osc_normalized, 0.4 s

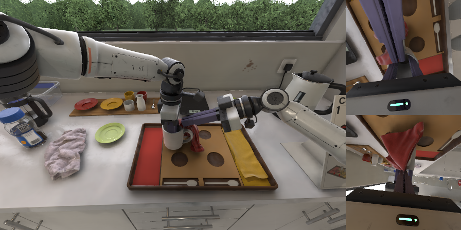R 508 -69 149, 20 88 -43, -98 22 0, 2. L 514 -25 69, 0 -3 -100, -98 21 0, 36. Base. Head -3 39. Camera 156 -5 466, 78 -4 -63, -5 -100 0

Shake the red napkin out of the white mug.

[0.003, 0.019, 0.018, 0.000, 0.000, 0.000, 1.00, -0.001, -0.002, -0.004, 0.000, 0.000, 0.000, -0.09, 0.000, 0.000, 0.000, 0.000, 0.000]
